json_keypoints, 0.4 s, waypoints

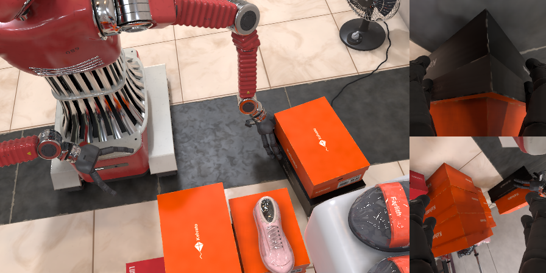R 358 72 289, 17 72 -67, -82 48 31, 126, tips 18 -74 147, 18 74 147, -18 74 146, -18 -74 147. L 221 657 80, 31 51 -80, -86 51 -1, 126, tips 18 74 147, 18 -73 147, -18 -77 146, -18 79 144. Camera 1010 385 1432, -54 -1 -84, 13 99 -10
{"right": {"points": [337.2, -14.9, 368.9, 417.8, 36.7, 266.0, 298.2, 107.2, 311.5], "thumb": [18.4, -73.9, 146.6], "index": [18.4, 73.9, 146.8], "middle": [-18.4, 74.4, 146.3], "ring": [-18.4, -73.7, 146.7]}, "left": {"points": [184.2, 595.8, 176.7, 158.2, 694.0, 79.6, 284.2, 620.1, 81.1], "thumb": [18.4, 74.0, 146.6], "index": [18.4, -73.5, 146.7], "middle": [-18.4, -76.6, 145.8], "ring": [-18.4, 79.4, 144.2]}}

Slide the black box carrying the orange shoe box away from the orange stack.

{"right": {"thumb": [18.4, -73.8, 146.7], "index": [18.4, 73.6, 147.0], "middle": [-18.4, 75.0, 146.2], "ring": [-18.4, -73.6, 146.7]}, "left": {"points": [188.0, 664.8, 178.4, 178.4, 765.8, 81.2, 291.2, 673.0, 83.5], "index": [18.4, -73.8, 146.6], "middle": [-18.4, -66.1, 149.3], "ring": [-18.4, 47.9, 153.0]}}
